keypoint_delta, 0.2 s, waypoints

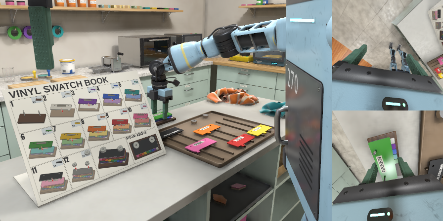R -29 399 1191, -1 100 0, 70 1 -72, 57. L -165 49 306, 0 100 0, 19 0 98, 110. Base. Camera 434, 0 30 95, 100 0 0

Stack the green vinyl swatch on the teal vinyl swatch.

R499503500492500510511499490 L499500501 B500500500
